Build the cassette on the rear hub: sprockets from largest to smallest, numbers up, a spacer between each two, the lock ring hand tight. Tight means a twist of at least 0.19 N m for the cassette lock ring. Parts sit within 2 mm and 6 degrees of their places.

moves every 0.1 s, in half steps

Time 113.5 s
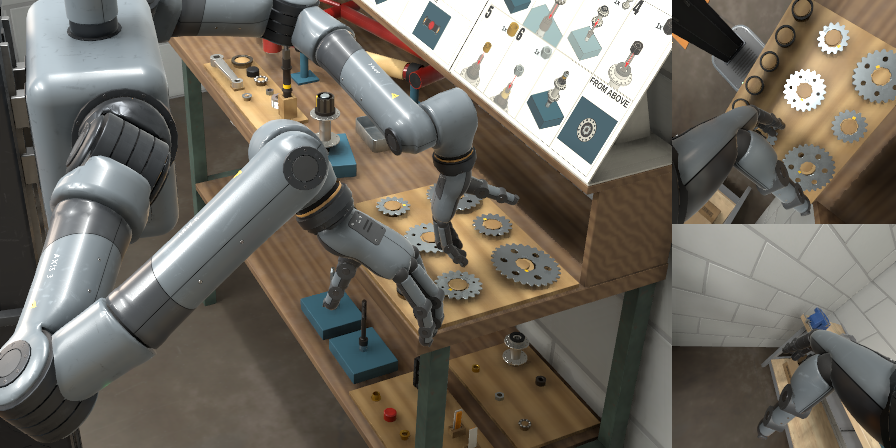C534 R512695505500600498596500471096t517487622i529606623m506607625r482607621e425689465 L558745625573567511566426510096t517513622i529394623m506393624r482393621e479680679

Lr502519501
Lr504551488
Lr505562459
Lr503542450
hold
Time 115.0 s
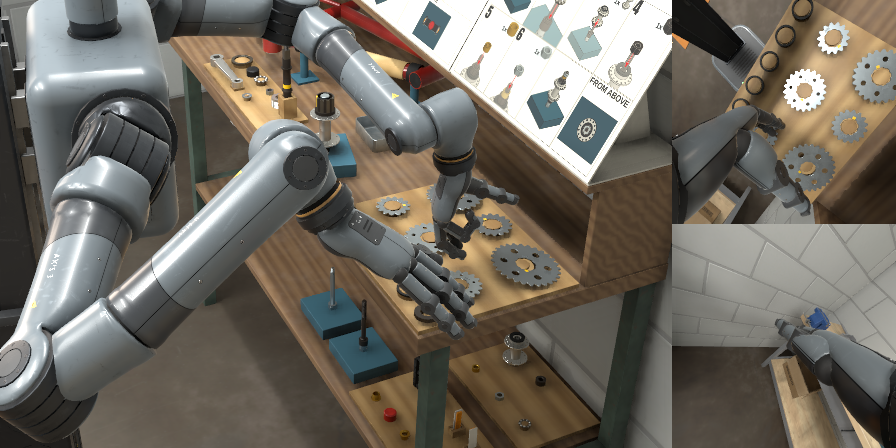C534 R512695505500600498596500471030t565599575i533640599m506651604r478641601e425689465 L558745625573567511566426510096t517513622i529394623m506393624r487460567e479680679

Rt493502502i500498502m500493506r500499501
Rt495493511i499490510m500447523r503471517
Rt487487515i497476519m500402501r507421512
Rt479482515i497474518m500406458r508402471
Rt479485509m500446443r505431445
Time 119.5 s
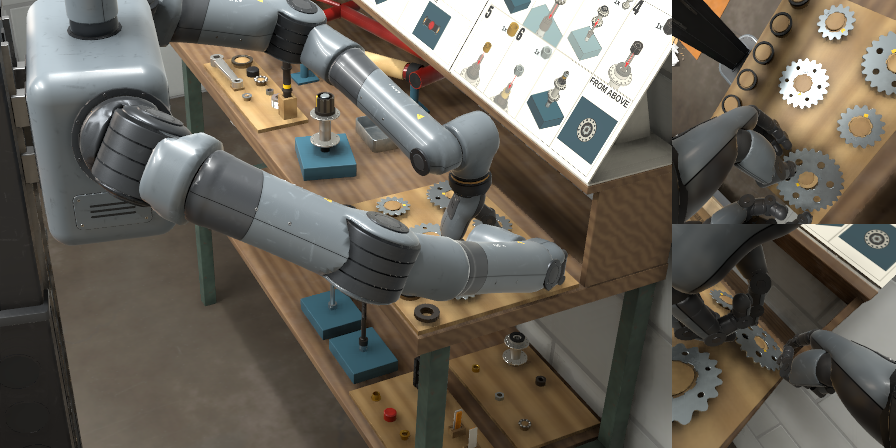C534 R578765606520596519566473569000t535578595i530610621m506540565r487538560e509685515 L561756624566574509574433510018t517470623i525436625m506436624r487460567e482684671

R501500498500500500500
hold
hold
hold
R499500502
Re508480511
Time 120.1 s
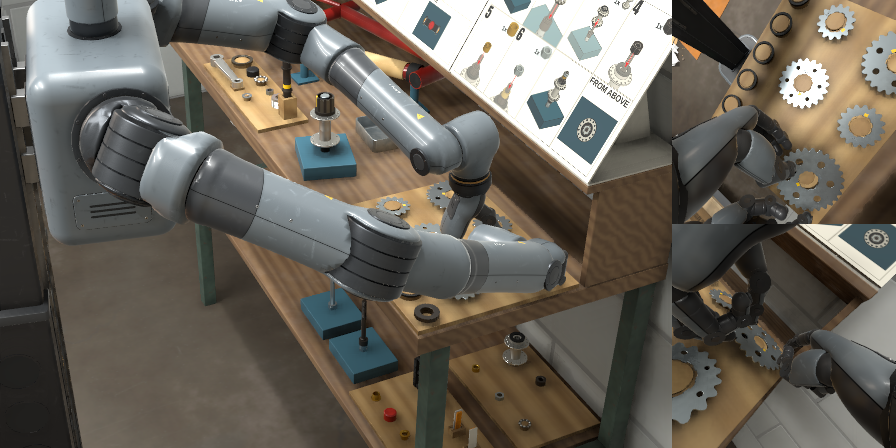C534 R578765606520596519567473569000t535577595i530610621m506540565r487538560e510684515 L561756624566574509574433510018t517470623i525436625m506436624r487460567e482684671

Re516460518
Re517456524
Re514462522
Re510470520
Re506478516
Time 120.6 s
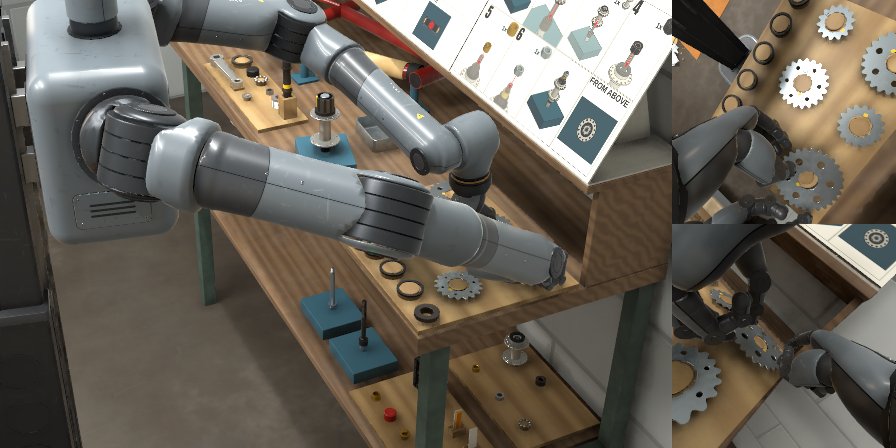C534 R578765606520596519566472569000t535577595i530610621m506540565r487538560e513674520 L561756624566574509574433510018t517470623i525436625m506436624r487460567e482684671

Re505482513
Re506486512
Re505488509
Re504488506
R502500501e505488509 L499500502
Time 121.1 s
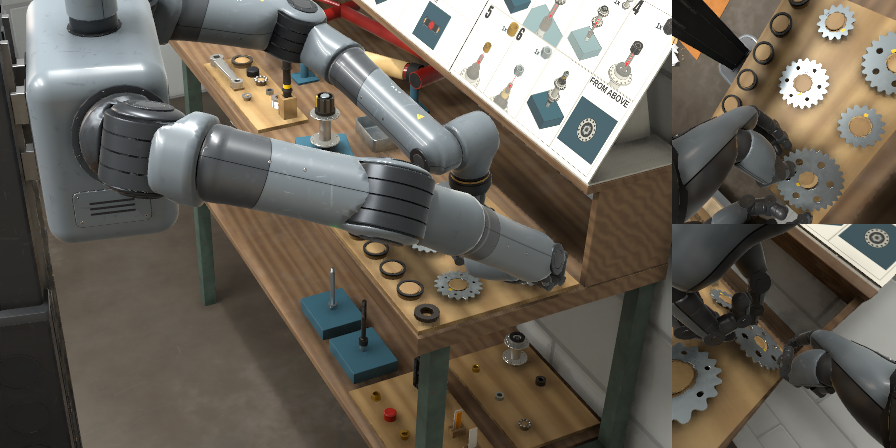C534 R578765606520596519566473570000t535577595i530610621m506540565r487538560e514671523 L561756624566574509574433510018t517470623i525436625m506436624r487460567e482683671

R501502503e503490512 L499500502500502500500
R500506504 L499500506500504500500
R502508505 L499502506500504500500
R502508505 L499506506500504500500
R504506506 L501504507500506500500
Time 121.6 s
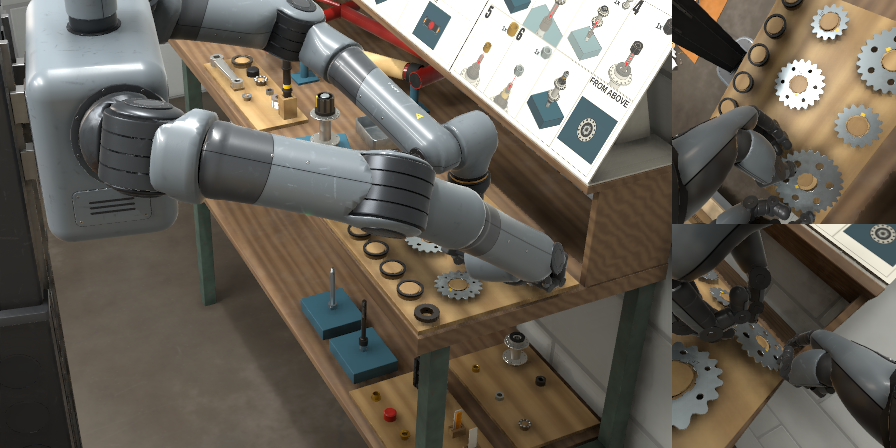C534 R579767607520596519567473569000t535577595i530610621m506540565r487538560e515670526 L561757626566574507574433507018t517470623i525436625m506436624r487460567e481683672

R504508506e501506507 L500506509500506500500
R503510504 L500508509500504500500e498506508
R502510501 L504510506500504500500
R503506504e499508502 L505510503
R499510502 L502516501e499506493
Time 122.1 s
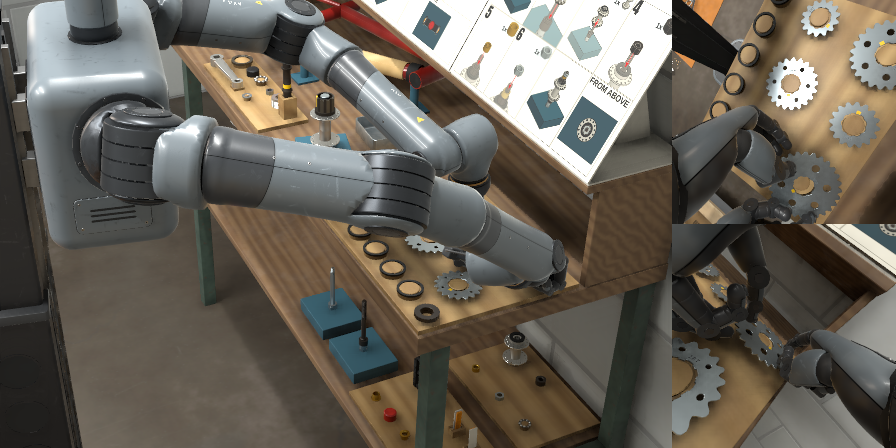C534 R579770608520596519567473569000t535577595i530610621m506540565r487538560e515672529 L561760627567574505574433505018t517470623i525436625m506436624r487460567e481685673

R500508500e496508498 L502510501
L502506501
R497508496 L500508500
R500502500i500499500
Lm500498501
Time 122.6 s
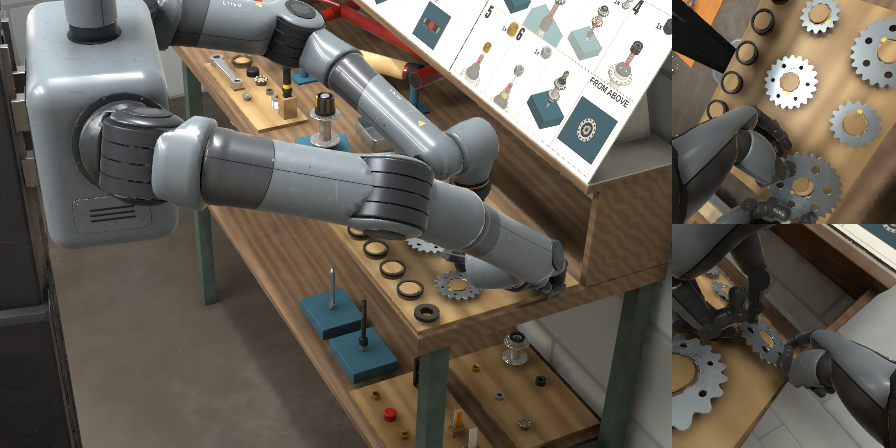C534 R579770608520596519566472569000t535578595i530611620m506540565r487538560e515673529 L562761627566575505574433505017t517470623i525436625m506438624r487460567e481686672

Ri500499500 Lm500497501
Ri500498501
hold
Lt500501500i500499500m500496501
Ri500497501 L504500502501500503500t500506500i501494500m500489501
R500504500 L506494501500500509500t500507500i501493500m500487501
L509494500499500515500m500487501
L509498500499500517500m500490501
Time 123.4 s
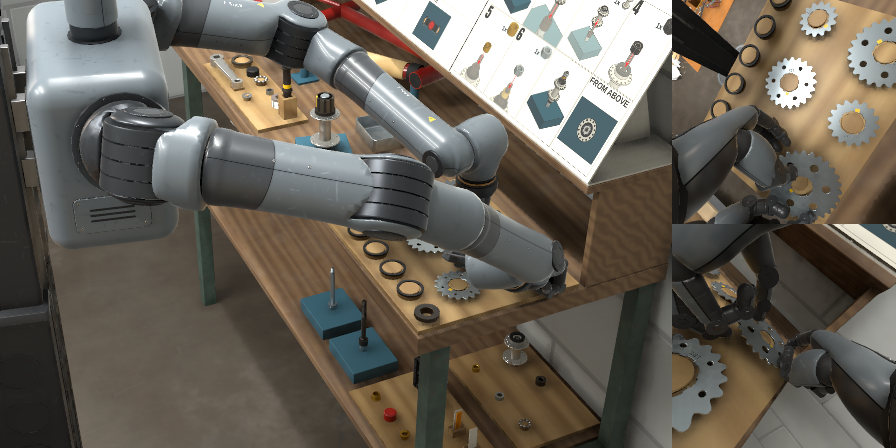C534 R579771608520596519566472569000t535578595i530611620m506540565r487538560e515673529 L563760627563578504577437505030t517476623i526430625m506429624r487460567e483685669

R498504499i500497501 L509500500498500513500
L506504501
R498504499 L504506500m500499500
L508506502m500500501
Ri500496501 L511506501m500501501
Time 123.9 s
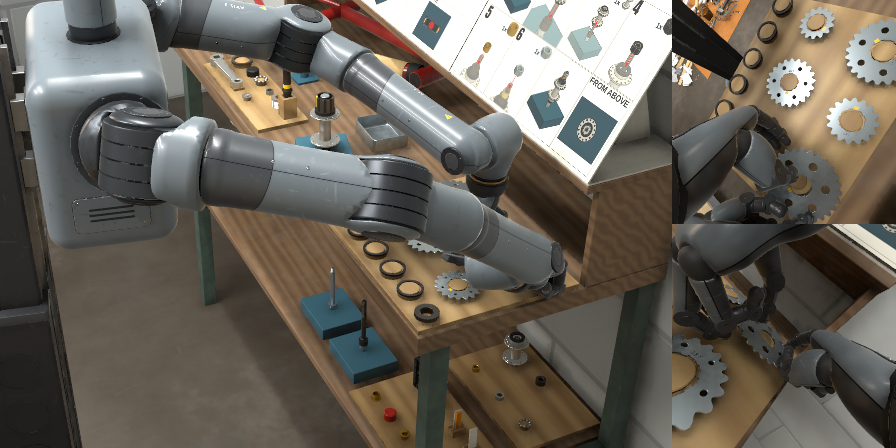C534 R579771608521596519566472569000t535578595i530611620m506540565r487538560e515674529 L564760627557582504582443505034t516477623i526429625m506424625r487460567e485685665

L513504500m500501501
L511504501m500501500
L511504501m500501500
Ri500495502 L513504502
L513504502m500501500
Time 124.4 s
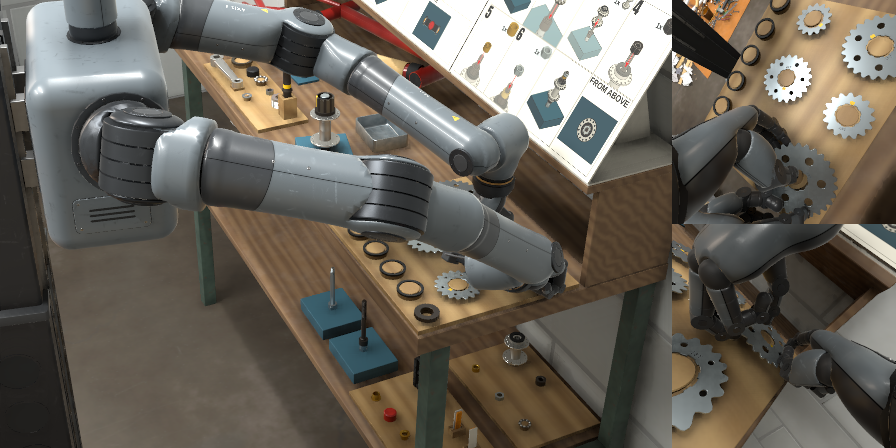C534 R579771608521596519566472569000t535578595i530611620m506540565r487538560e515674529 L566761627557582504582443505033t516477623i526429625m506428625r487460567e485685662

L508502502
Lm500500501
L504502502
L504502502
hold
Ri499495502 L504502500
L507502499
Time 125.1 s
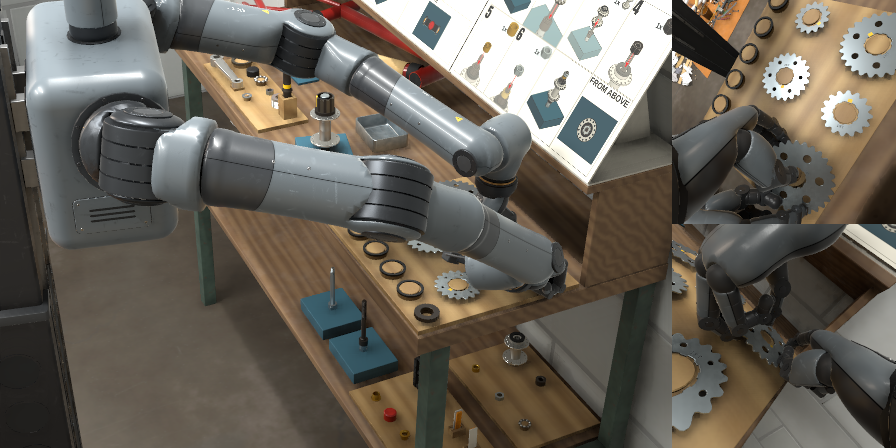C534 R579771608521596519566472569000t535578595i530610620m506540565r487538560e515674529 L567761627557582504582443505032t516477623i526429625m506429625r487460567e486685661

L508502497m500500499
L507502494500500496500m500502499
L504500495502500492500t500499500i500501500
L498500499502500490500t501492499i500504499m500504499r500500499
L494500499501498489500t502482496i499509498m500508498r500500497
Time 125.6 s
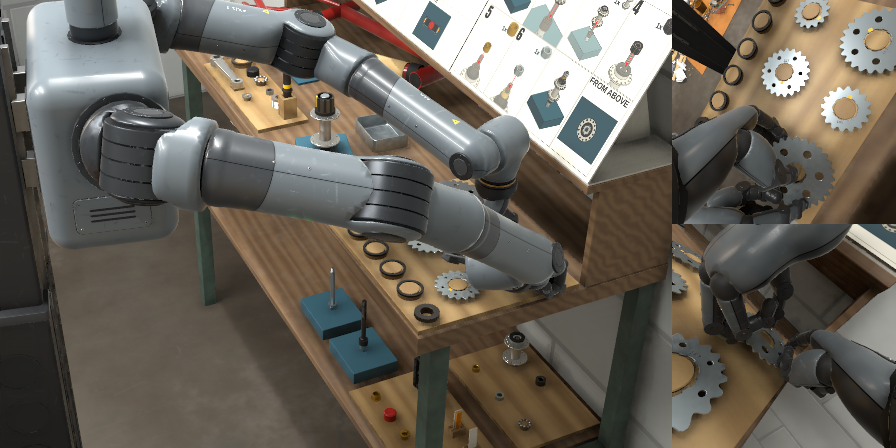C534 R579771608521596520566472569000t535578595i530610620m506540565r487538560e515674529 L569761626560580504580440505030t517477623i526430625m506431624r487460567e485685662

R498502499 L494500499500498487500t503471490i499514496m500514495
L493498501500500487500r500500497
Ri500495502 L491498500502502487500t502482492i499510497m500511495r500500497
Rt500499500 L492500498502500487500i499508497m500510495r500500497
L492500498501500489500r500500497
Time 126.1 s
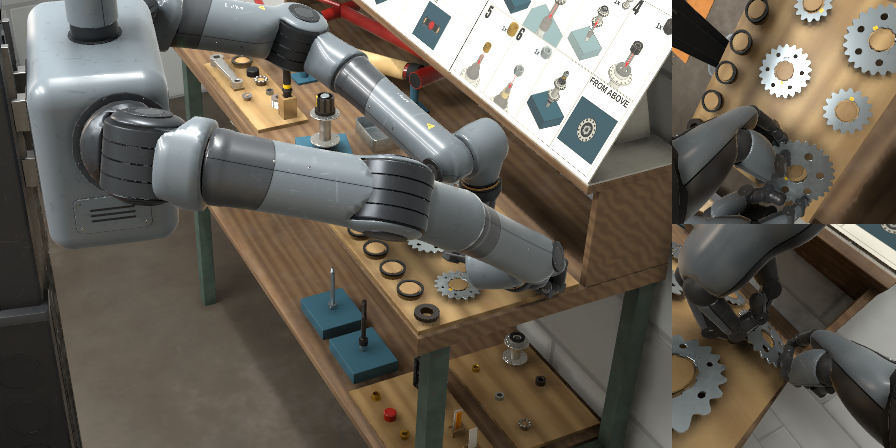C534 R579770608520596520566472569000t535578594i529609621m506540565r487538560e515673528 L567761626569572505572431504000t518454617i525441622m506440622r487460562e482686669

R499504497i500497502 L494500499499500493500t503483492i499514496m500515494r500500497
Ri500497501 Lt502484493
Ri500497501 Lt502486494i499512496m500515494r500499498
Rt501499501i500496501 Lt502489496i499510497m500512496r500499498
Ri500498501 Lt503482491i499513495m500515493
Lt503480489i499514494m500516491r500499499
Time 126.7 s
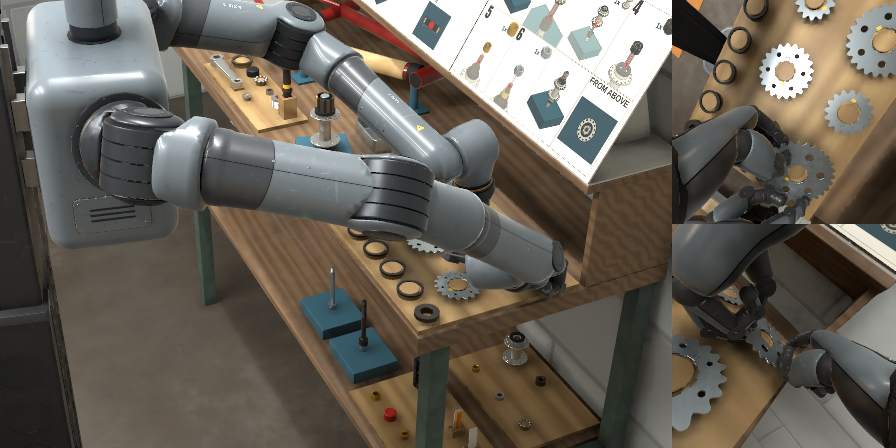C534 R579770608521596519566472569000t536577594i529609622m506540565r487538560e515673528 L566760626572569505569428505000t518454619i524443623m506442624r487458557e481687672

Ri500498500 Lt504477488i499517493m500519490
Ri500499500 Lr500499499
hold
Rt500499502
hold
Rt499499502
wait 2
R493492497e491524463
R488476492e484538431
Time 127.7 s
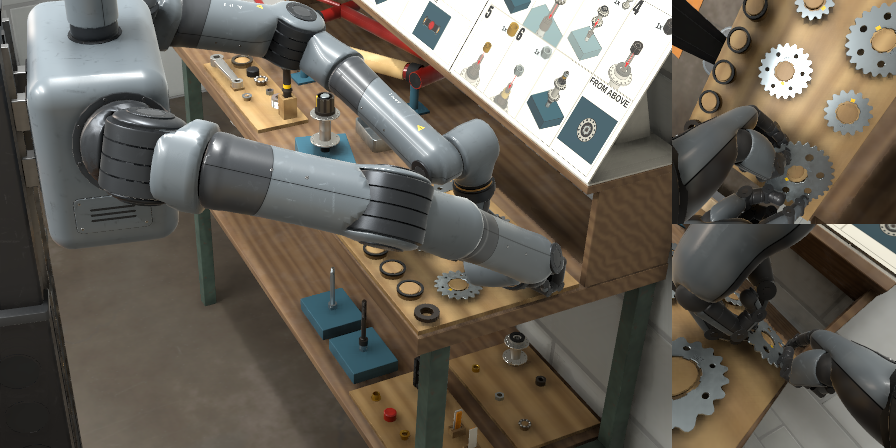C534 R579770608520596519567472569000t535577595i529609621m506540565r487538560e514675525 L566760626572569505569428505000t518454619i524443624m506442624r486457556e481687671

R485458480500504500500i500499500 Le503494499
R481446469500506500500i500501499
R479444455497510501500t500500499
R470448446496512503500
R467452440496514503500i500501500
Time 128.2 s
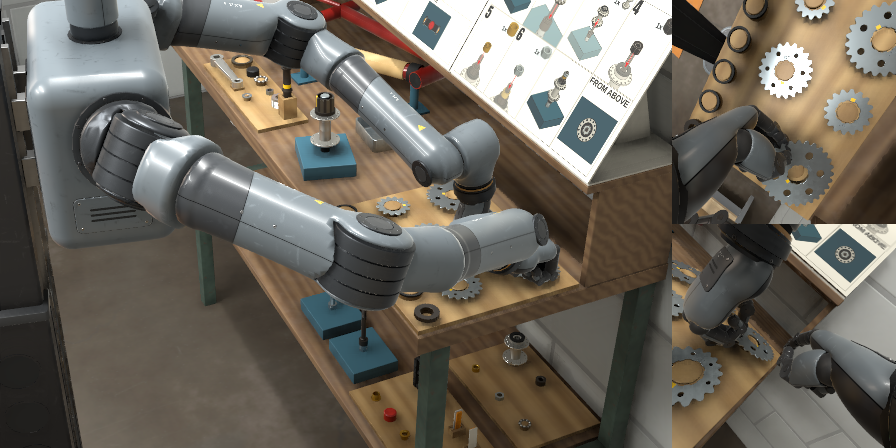C534 R572755596521597515573474564000t535577595i529609620m506540565r487538560e507678504 L566760626572569505569428505000t519454619i524442624m506444623r486457556e482686671

R466454437498516504500
R465454439497516505500 L498498499
R466454442497514505500 L498498499501500498500
R467454444498514504500 L497496501500500496500
R464454445497514505500 L497496501501500494500
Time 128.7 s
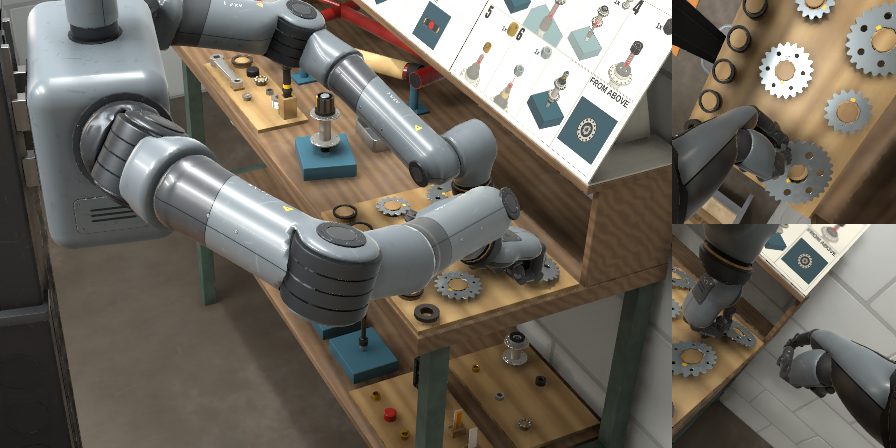C534 R563743579520597511582477553000t535577595i530610621m506540565r487538560e497670487 L566760626574568505567426505000t519454619i524442624m506444623r486457556e481686672

R463454443497514505500 L496494500501500494500
R462456440497514505500 L496494500499500493500
R460456439497516505500 L498494499500500491500
R458454438497516505500 L498496499502500492500i499518491m500515491
R459456436497516505500 L497496501501500494500
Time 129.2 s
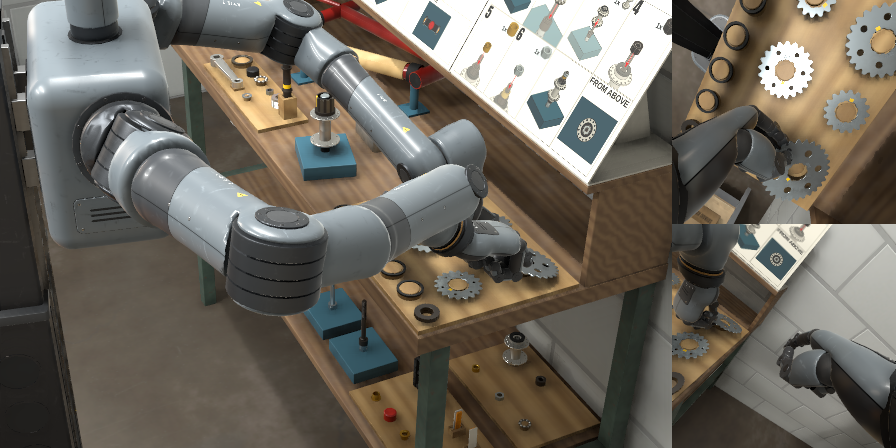C534 R553730563519598506589481541000t535577595i530610621m506540565r487538560e484658476 L565759626578562505562422504000t519455619i524442624m506445623r486457556e480686675

R460462435499518506500 L497494501499500493500
R462466435499518506500 L496494498499500493500
R461468437499518506500 L496494500501500494500
R459468436499518506500 L497494501501500494500
R460468435499520506500 L499494502501500494500
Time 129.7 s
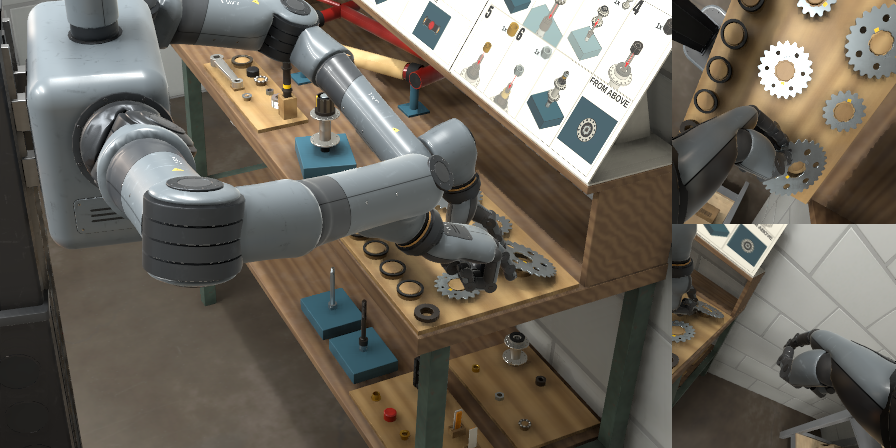C534 R542720545515599502596485525000t535577595i530610621m506540565r487538560e465644469 L565757626582558506557418504000t519455620i524443624m506445623r486457556e478686677

R462468435500520504500 L498494499501500494500
R465466435500520504500 L498494499501500494500
R464466432499522506500 L497496501501500494500
R462468431499522506500 L497494501501500494500t502476487m500513492
R462472431500522504500 L497494501501500494500
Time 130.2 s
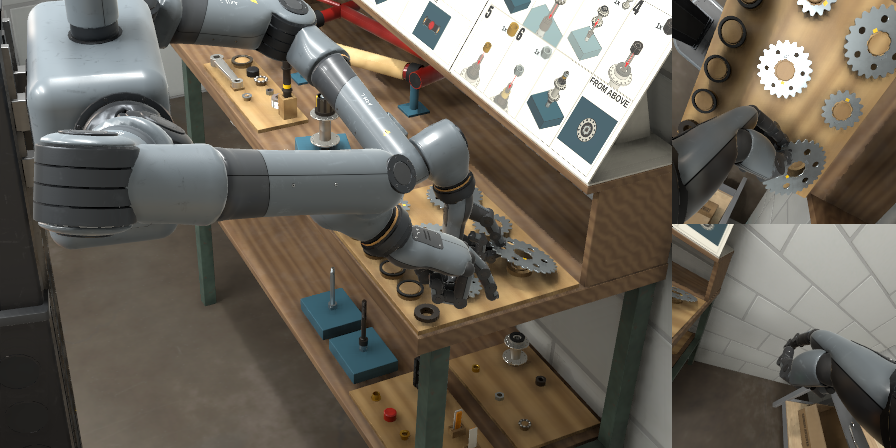C534 R533712528512599499599488508000t535577595i530610621m506540565r487538560e442632470 L564756626584553506553416504000t519455620i524443624m506445623r486457556e477686679

R462474431500522504500e410476522 L497494501500500496500
R466476437500520504500 L497496501500500496500
R472480447501516503500 L498494499500502496500
R480486457501514503500
R487490472501510503500e469506505 L500498500499500497500
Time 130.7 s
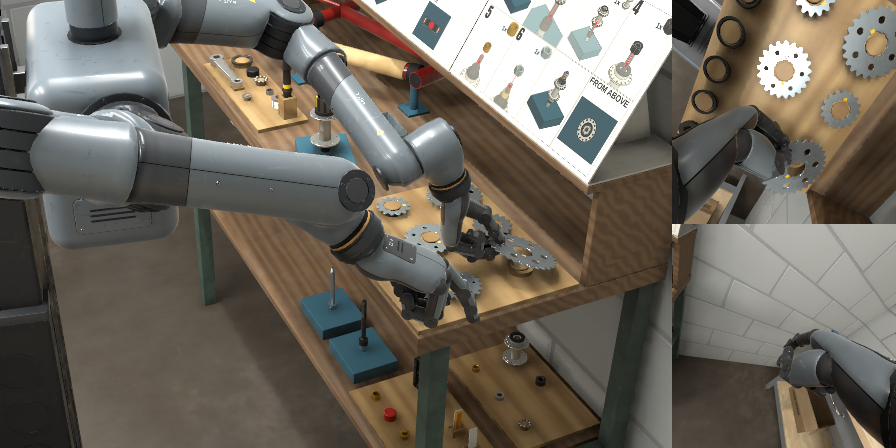C534 R524706511509600498599491489000t535577595i530610621m506540565r487538560e422627477 L564755626586550505550414503000t519455620i524443624m506445623r486457556e476686681

R494494484
hold
hold
hold
L496494500504500495500
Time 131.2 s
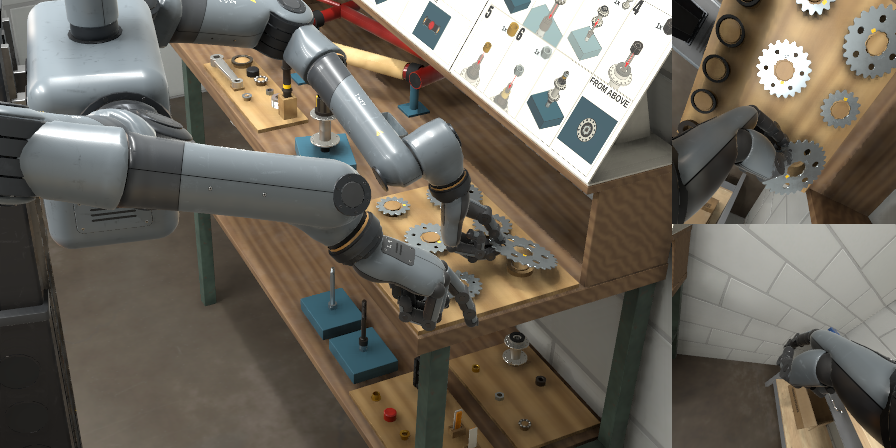C534 R523706510509600498599491489000t535577595i530610621m506540565r487538560e420628477 L564754626587549506549413503000t519455620i524443624m506445623r486457556e476686681

L493486501507500490500
L489480504510500485500
L485474508513500482500
L482470509515500478500
L481470511516500476500
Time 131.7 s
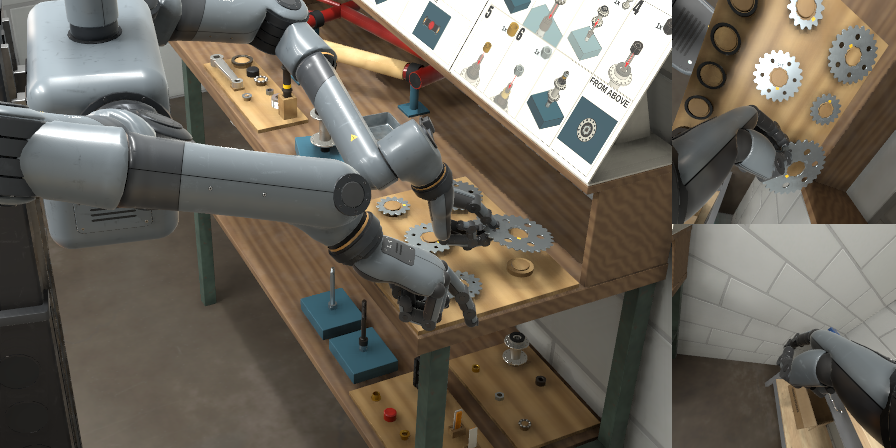C534 R523706510509600498599491489000t535577595i530610621m506540565r487538560e420628477 L560748628594534510535406493000t519455620i524443624m506445623r486457556e474686684

L479472512515500478500
L477472516511500481500
L478474518507500486500
L476476522503500493500
L475480524
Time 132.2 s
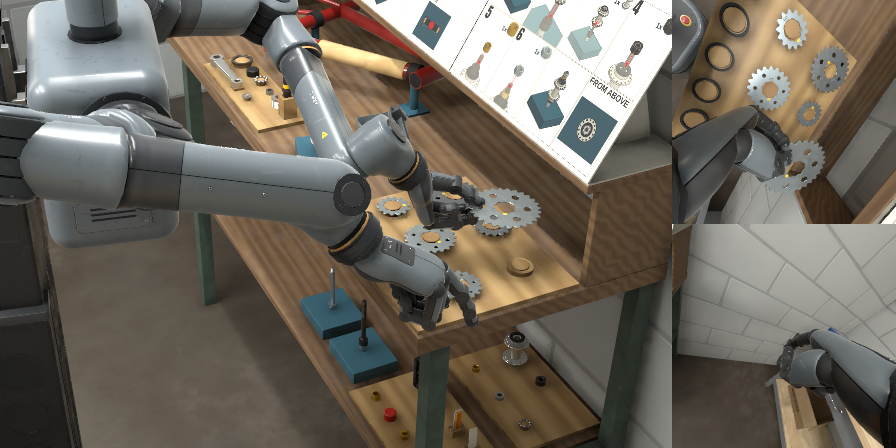C534 R523706510509600498599491489000t535577595i530610621m506540565r487538560e420628477 L554740633597521512523404486000t519455620i524443624m506445623r486457556e469684690

L475480524
L477482525
L476482526
L476484528
L476484528
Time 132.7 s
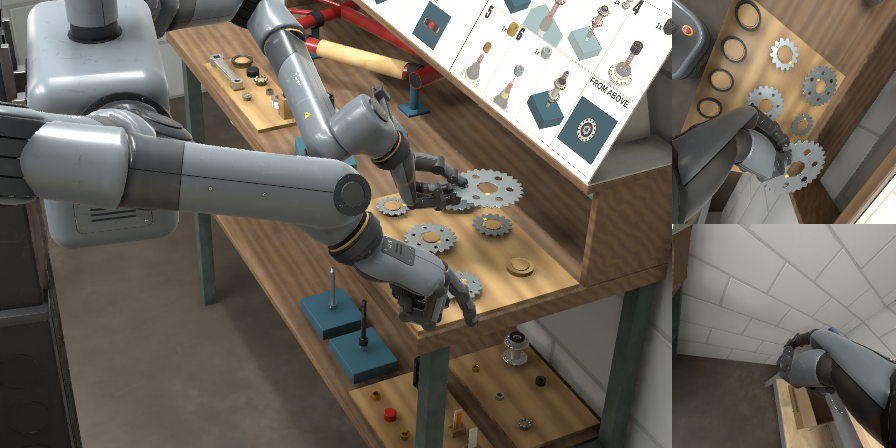C534 R523706510509600498599491489000t535577595i530610621m506540565r487538560e420628477 L548736640597521512523404486000t519455620i524443624m506445623r486457556e463680698

L476486531i499518491m500513493
L476486531
L477488534
L477488534
L476490533
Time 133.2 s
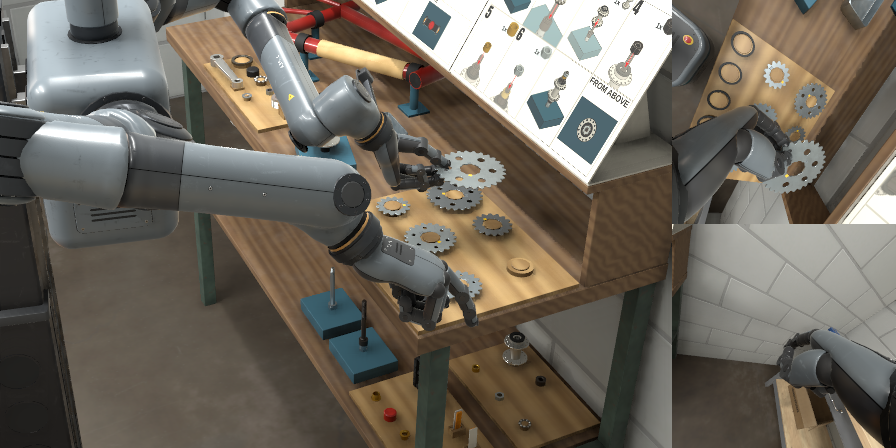C534 R523706510509600498599491489000t535577595i530610621m506540565r487538560e420628477 L541732649597521512523404486000t518455620i524443623m506445623r486457556e454675704

L476490533
L476490531
L477490529
L477492529
L477494529
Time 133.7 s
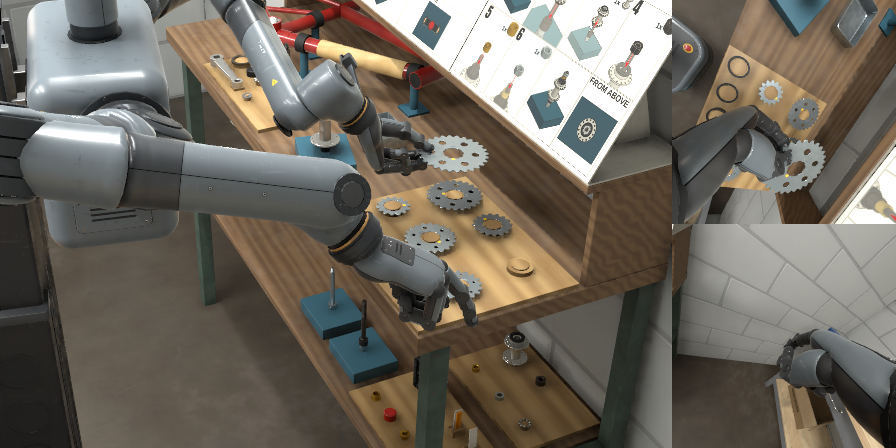C534 R523706510509600498599491489000t535577595i530610621m506540565r487538560e420628477 L535730658597521512523404486000t518455620i524443623m506445623r486457556e445671710

L477494529
L476492531501502498500
L475492530501504498500
L474494532500504500500
L476494533500504500500
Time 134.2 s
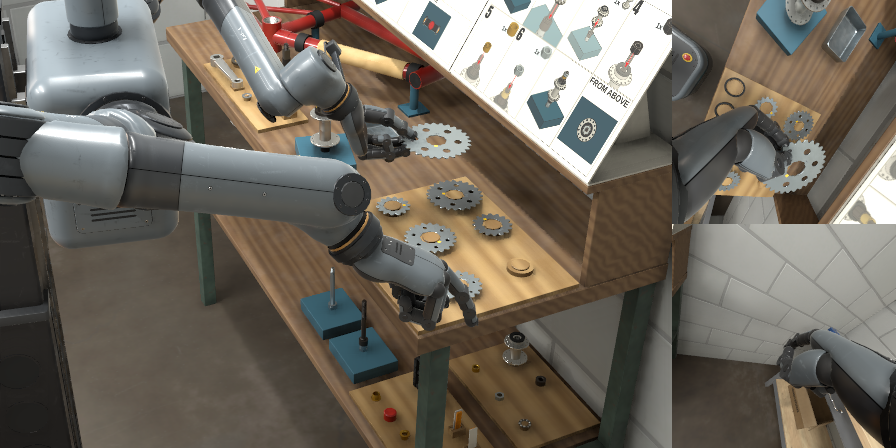C534 R523706510509600498599491489000t535577595i530610621m506540565r487538560e420628477 L528728666597521509522404485000t518455620i524443623m506445623r486457556e433665713

L477494534500504500500
L476494533500506500500
L474494532500506500500
L475494535500508500500
L477494535500508500500
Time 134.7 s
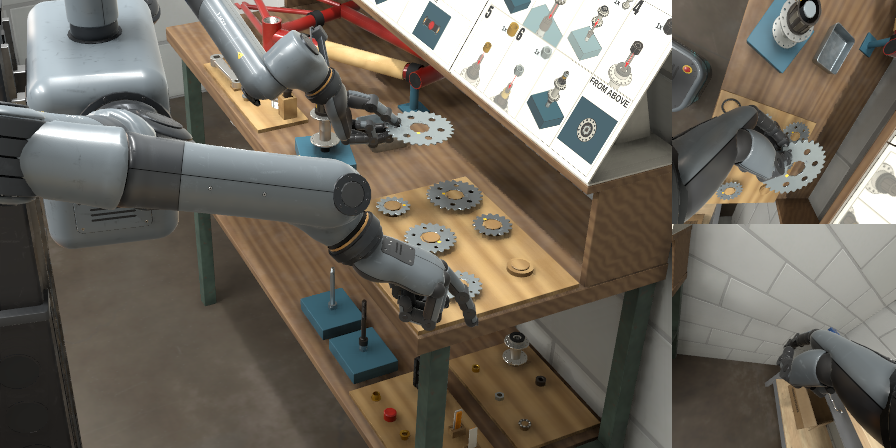C534 R523706510509600498599491489000t535577595i530610621m506540565r487538560e420628477 L522727676598521503522404484000t518455620i524443623m506445623r486457556e420657714

L477492534501508498500
L477492534501508498500
L475496535500510500500
L475496535500510500500
L477496535500510500500
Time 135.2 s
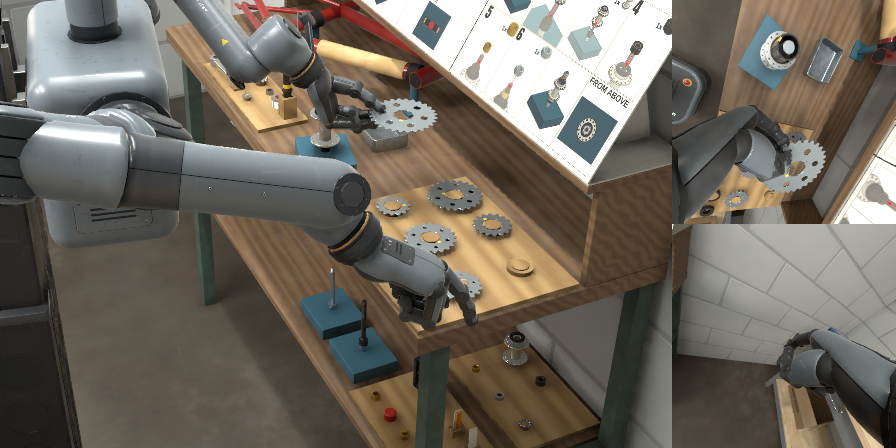C534 R523706510509600498599491489000t535577595i530610621m506540565r487538560e420628477 L516726685598521495520404482000t518455620i524443623m506445623r486457556e408648712

L477496535500510500500
L477496535500510500500
L477496534500510500500t502476487m500512494
L478500532500510500500
L483502527500508500500
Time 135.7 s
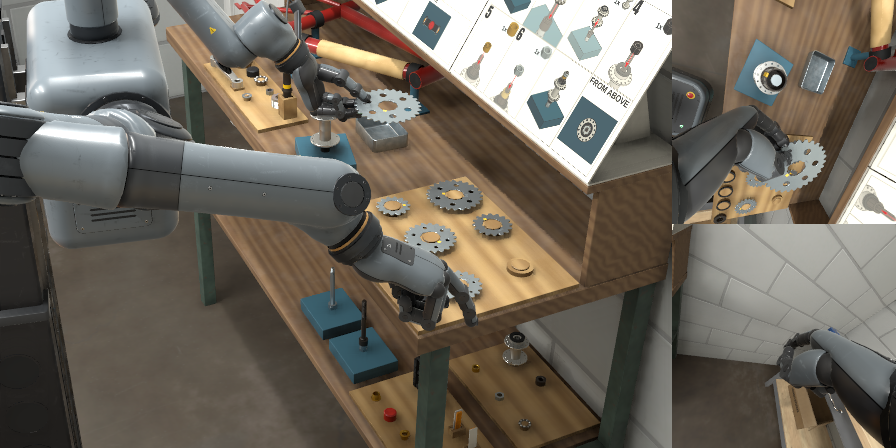C534 R523706510509600498599491489000t535577595i530610621m506540565r487538560e420628477 L510725694597521486518404481000t518455620i524443623m506445623r486457556e399641708

L488500521500508500500
L491500514
L497500507
hold
L500498500
hold
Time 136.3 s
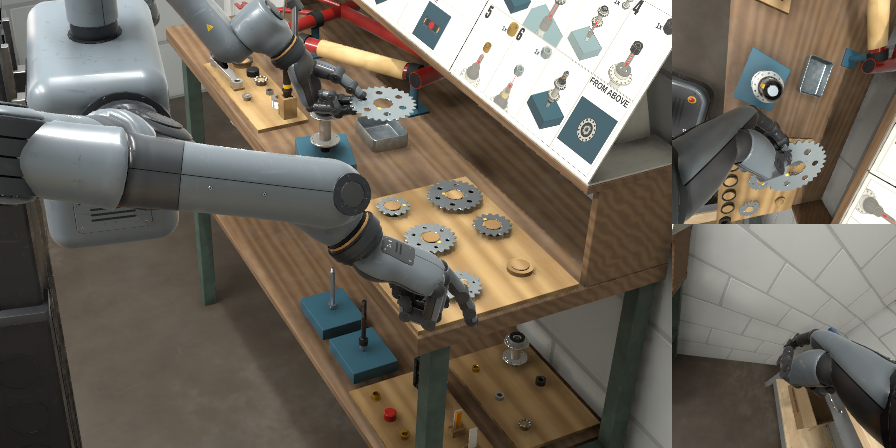C534 R523706510509600498599491489000t535577595i530610621m506540565r487538560e420628477 L508725696596521483518404480000t518455620i524443623m506445623r486457556e398640707

L500500500501502498500
L497500507501506498500
L491500514498510499500
L488498521498514499500
L485500526496518498500
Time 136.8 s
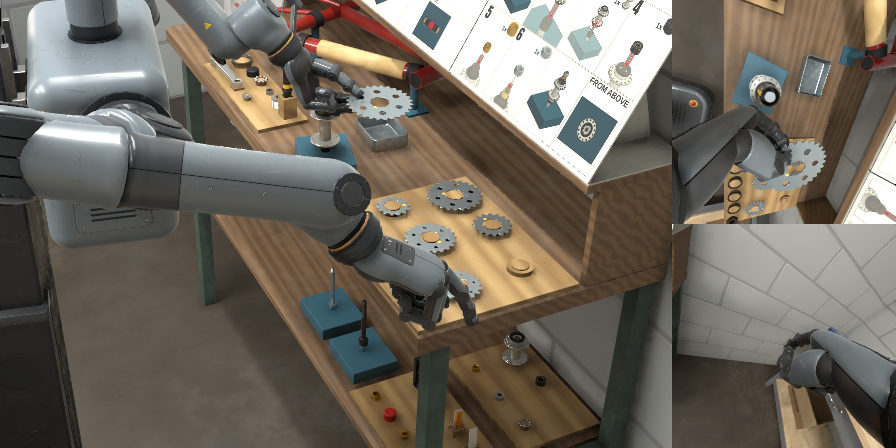C534 R523706510509600498599491489000t535577595i530610621m506540565r487538560e420628477 L507725699595520476516403479000t518455620i524443623m506445623r486457556e396639706

L481500531496524498500
L482500533496526498500e499488493
L482500533496526498500
L483498532498526499500
L482500542500524500500
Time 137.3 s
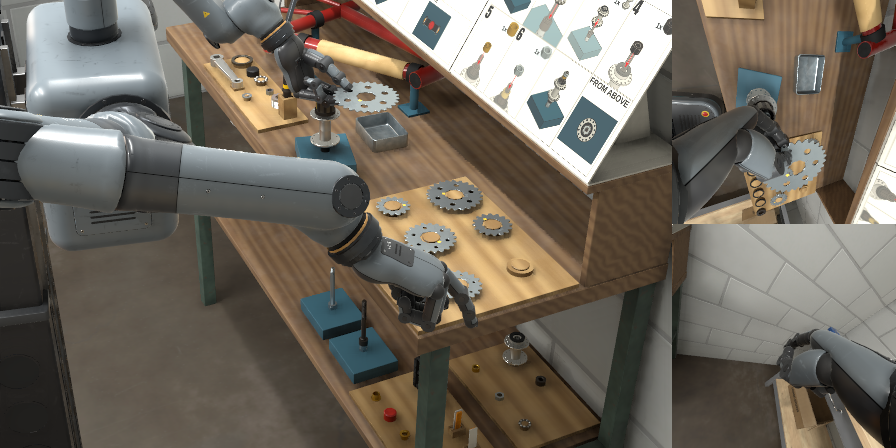C534 R523706510509600498599491488000t535577595i530610621m506540565r487538560e419628477 L503725704588518456510402481000t518456620i524443623m506446623r486457556e396637705

L481510549498526499500
R501498512 L481516549498526499500
L481516544499526497500t503474485i499516493m500512491
R503498508 L482518538499526497500
L487516532499526497500
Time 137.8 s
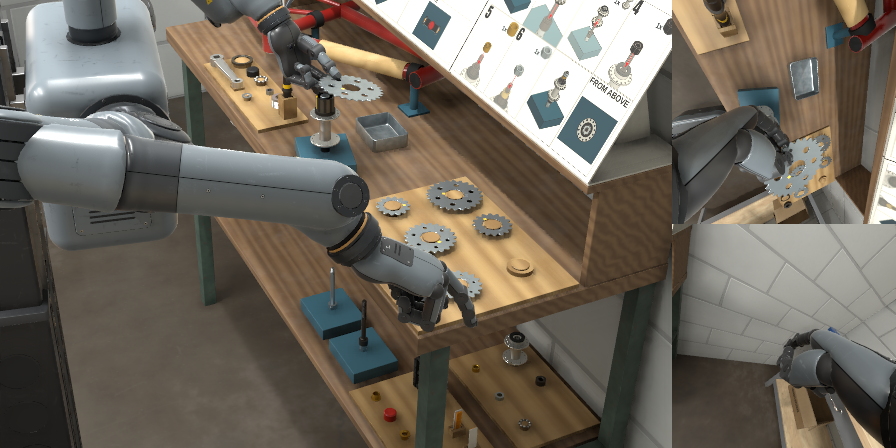C534 R523706510509600498599491489000t535577595i530610621m506540565r487538560e420628477 L497725714574518435505402479000t519457620i524443623m506448623r486457556e399640707

L492512525498526499500
L496506522498526499500
R499500497 L495502520499524497500
L497500516501524498500
L498500514501524498500
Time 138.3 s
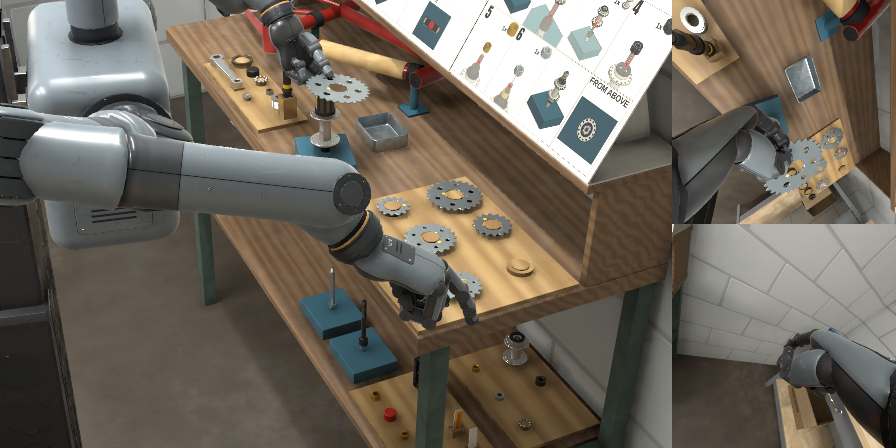C534 R523706510509600498599491489000t535577595i530610621m506540565r487538560e419628477 L495727720556517419500402479000t519456620i524442624m506447623r486457556e404647711

L497502516500524500500
R502500501 L496504518500524500500
L497504516500524500500
L495506515500520500500
L493510514500516500500
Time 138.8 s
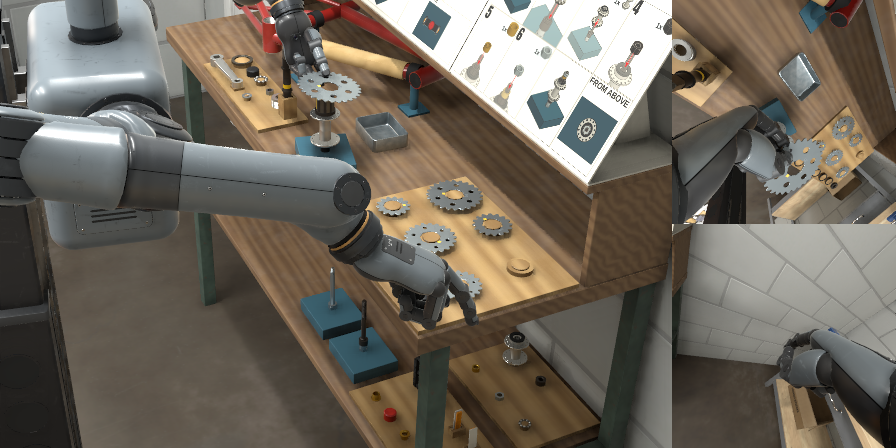C534 R523706510509600498599491489000t535577595i530610621m506540565r487538560e419628477 L494728724538517409495402480000t519456620i524442624m506447623r486457556e410655714

L494516508
L496520505
L499514502
hold
hold
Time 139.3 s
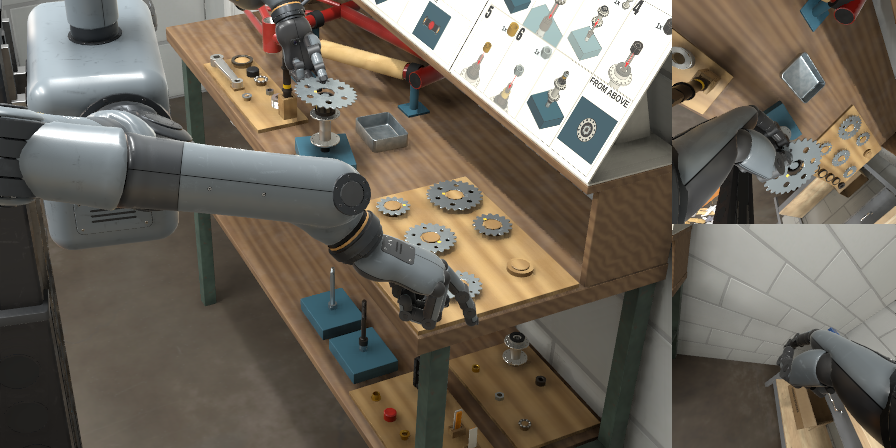C534 R523706510509600498599491489000t535577595i530610621m506540565r487538560e419628477 L493731726534517408495402480000t519456620i524442624m506447623r486457556e412658714

hold
L498500499499500497500
L498500499500500496500
L498500499500500496500
L499500497499500493500
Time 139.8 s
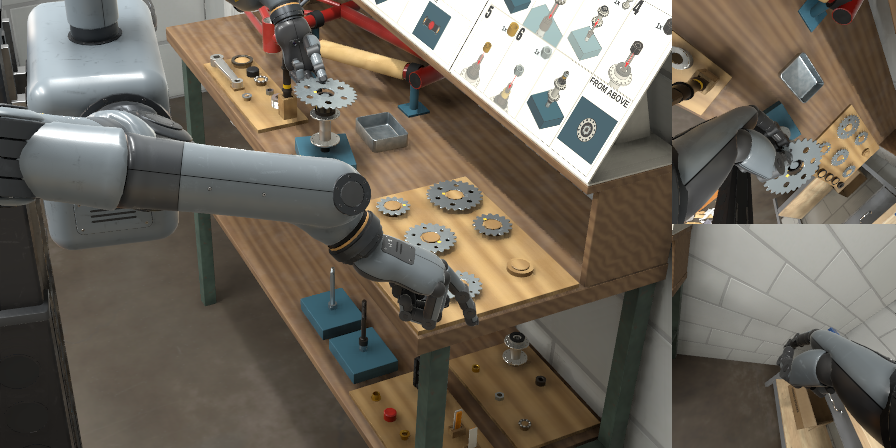C534 R523706510509600498599491489000t535577595i530610621m506540565r487538560e419628477 L493731725535516408492402480000t519456620i524442624m506447623r486457556e411658714

L499502497498500490500
L497502496498498490500
L496502498500498491500t503475486i499518492
L497502501499498493500
L500500500498500495500
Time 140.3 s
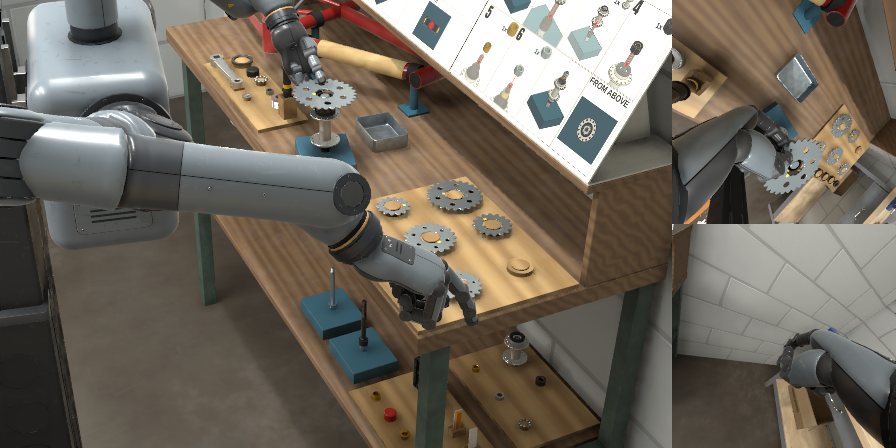C534 R523706510509600498599491489000t535577595i530610621m506540565r487538560e420628477 L492732725537512408484403481000t519456620i524442624m506447623r486457556e410658714

L501500498500500496500
hold
hold
L498502499
L500504500
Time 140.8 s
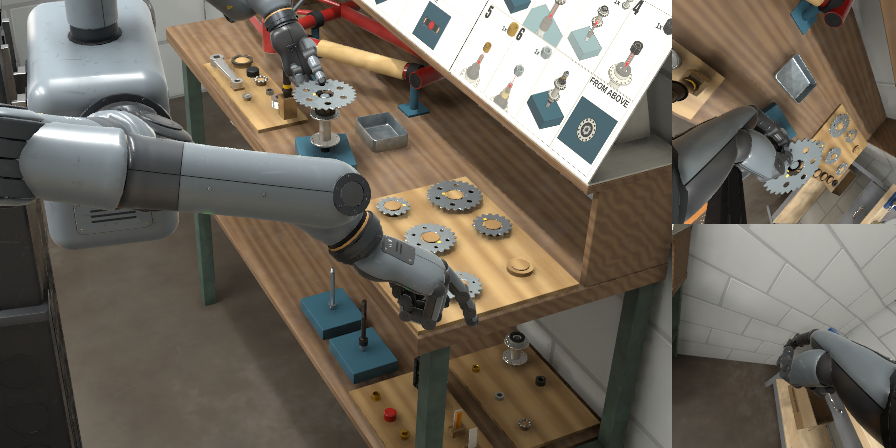C534 R523706510509600498599491489000t535577595i530610621m506540565r487538560e420628477 L492732725537512408483403481000t519456620i524442624m506447623r486457556e410658714

L500504500
L500504500
L500504500
L500504500
L500504500
